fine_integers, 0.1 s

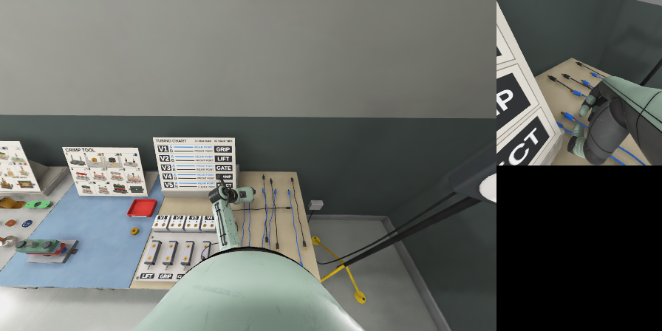R 621 26 56, 36 6 -93, 18 -98 0, 9, tips 22 36 128, 23 76 130, 8 52 89, -13 49 80. Base. Head 0 49. Camera 108 0 903, 66 0 -75, 0 -100 0
62058,2567,5554,-30417,-2777,-5831,886,2222,3648,12831,2346,7645,13033,808,5242,8934,-1337,4866,7983,0,0,0,14,8513

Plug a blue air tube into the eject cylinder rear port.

61973,2575,3993,-30384,-2728,-5845,905,2228,3653,12831,2333,7654,13025,806,5252,8954,-1335,4866,7994,20,-1,0,24,8515
